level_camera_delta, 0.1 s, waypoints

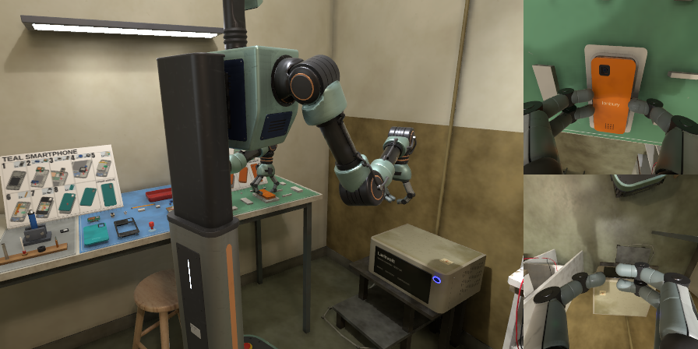R 461 416 1045, 0 100 0, -61 0 79, 13, tips 0 -15 130, 12 14 130, -12 15 131. L 1 493 1394, -7 99 -10, 86 11 50, 42, tips 0 31 130, 12 -29 129, -12 -28 130. Base. Camera 511, -1 27 96, 100 3 0

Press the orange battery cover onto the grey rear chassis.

R500500500500499500501t500500500i500500500m500500500 L500503500499500501485t500498499i500501501m500501500 B500500500
